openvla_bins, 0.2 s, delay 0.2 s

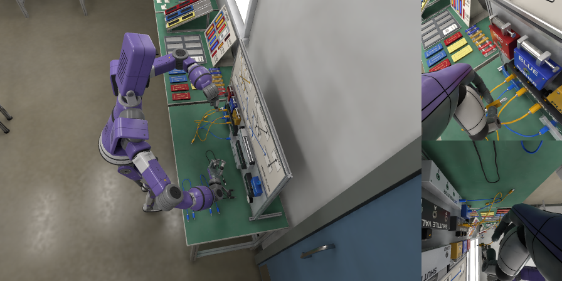R 59 99 1523, 40 -91 13, -49 -9 87, 6, tips 18 32 106, 18 62 107, 6 44 74, -10 41 66. L 38 -185 1670, 14 76 64, 4 64 -77, 1, tips 19 -34 107, 19 -56 108, 7 -46 62, -10 -43 55. Base. Camera 1576, 8 -52 -85

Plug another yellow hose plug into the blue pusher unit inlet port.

128 128 128 128 128 128 18 128 128 128 128 128 128 128 128 128 128 128 128 138 126 131 128 122 122 1 128 126 127 128 130 127 128 128 128 128 128 128 128 128 128
